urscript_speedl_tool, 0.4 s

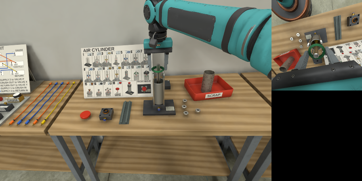R 70 301 620, 0 100 0, -100 0 8, 56. Base. Camera 539, -5 56 83, 100 9 0

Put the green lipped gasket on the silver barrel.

speedl(in_tool([0.002, -0.005, 0.014, 0.00, 0.00, 0.00]), a=5)
rq_move(139)
set_base([0.000, 0.000, 0.000])
